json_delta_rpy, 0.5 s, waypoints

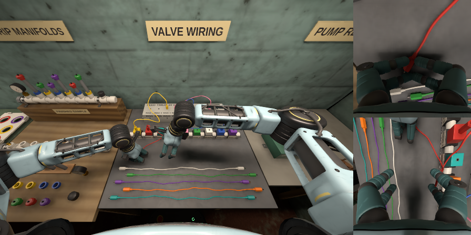R 380 44 108, 1 30 -95, 100 -3 0, 72, tips 19 -44 131, 19 44 131, -19 44 131, -19 -44 131. L 375 205 -5, 4 -1 -100, -23 -97 0, 7, tips 19 11 107, 19 -12 107, -19 -5 110, -19 5 110. Base. Head 0 49. Camera 131 1 588, 66 0 -75, 0 -100 0

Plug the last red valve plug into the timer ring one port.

{"right": {"position": {"x": -32.7, "y": -34.2, "z": -3.9}, "rotation": {"roll": -4.0, "pitch": -0.9, "yaw": 17.4}, "thumb": {"thumb_x": 0.0, "thumb_y": 0.3, "thumb_z": 0.7}, "index": {"index_x": 0.0, "index_y": -0.1, "index_z": 0.1}, "middle": {"middle_x": 0.0, "middle_y": 0.0, "middle_z": 0.1}, "ring": {"ring_x": 0.0, "ring_y": 0.2, "ring_z": 0.5}}, "left": {"position": {"x": 0.9, "y": -0.6, "z": -0.9}, "rotation": {"roll": 0.1, "pitch": 0.0, "yaw": -0.1}, "grip": 0.00, "thumb": {"thumb_x": 0.0, "thumb_y": -1.0, "thumb_z": -0.4}, "index": {"index_x": 0.0, "index_y": 3.0, "index_z": -2.1}, "middle": {"middle_x": 0.0, "middle_y": 9.5, "middle_z": -6.5}, "ring": {"ring_x": 0.0, "ring_y": -9.5, "ring_z": -6.5}}, "base": {"forward": -0.1, "left": 0.1, "turn_left": 0.0}}
